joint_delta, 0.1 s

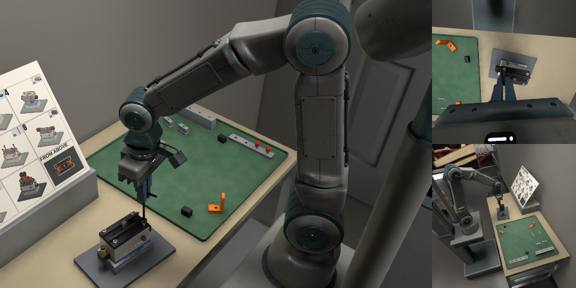R joints -22 6 -1 126 0 48 -168, 398 131 203, 0 0 -100, -16 99 0, 4. Torso joints 506. Base. Camera -101 662 922, 41 -67 -62, -81 -58 8

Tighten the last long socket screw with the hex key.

R503500503500500500471496 B500500500
